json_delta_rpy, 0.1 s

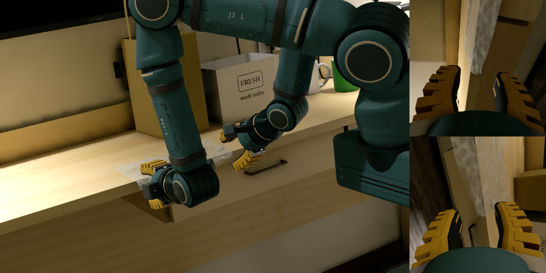R 504 199 16, 82 20 -53, 54 1 84, 46. L 494 411 0, 98 1 -22, -22 0 -98, 46. Camera -754 952 444, 85 -46 -26, -50 -85 -14

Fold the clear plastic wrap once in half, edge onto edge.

{"right": {"grip": 0.51}, "left": {"grip": 0.51}}
